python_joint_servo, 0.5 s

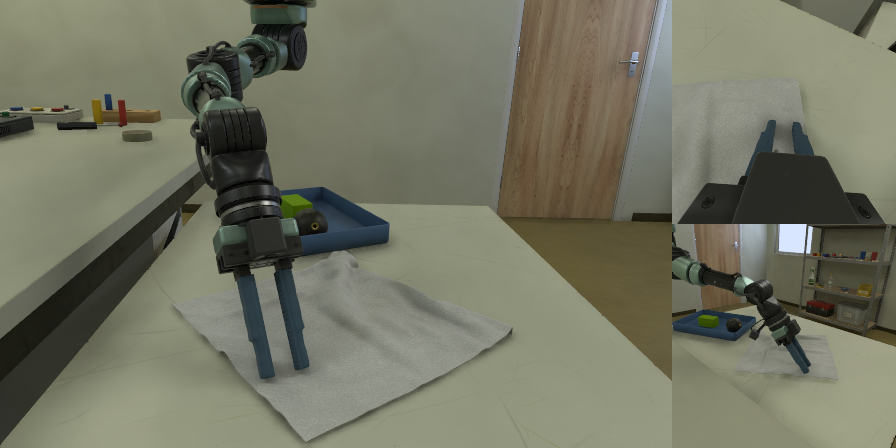R joints 21 80 -90 41 87 -46 -7, 763 65 736, 53 26 -81, 44 -90 0, 24. Torso joints 411. Camera 1189 103 1019, -95 2 -32, 1 100 2
arm.servo_j([0.359, 1.391, -1.579, 0.717, 1.526, -0.805, -0.117])
arm.gripper.move(0.024)
torso.move(0.411)

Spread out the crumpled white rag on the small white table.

arm.servo_j([0.465, 1.497, -1.603, 0.970, 1.493, -0.911, 0.061])
torso.move(0.410)
